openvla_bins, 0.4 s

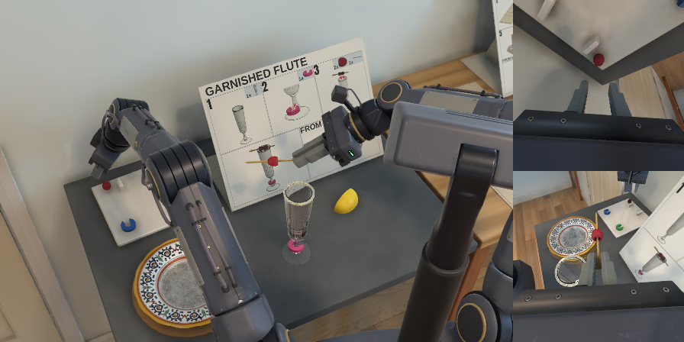R 87 -26 1277, -81 45 38, -7 -72 69, 9. L -362 -8 1490, -45 48 76, -35 68 -64, 31. Base. Camera 1150, -2 -69 -72

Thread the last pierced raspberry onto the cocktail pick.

128 128 128 128 128 128 0 128 128 128 128 128 128 73 128 128 128
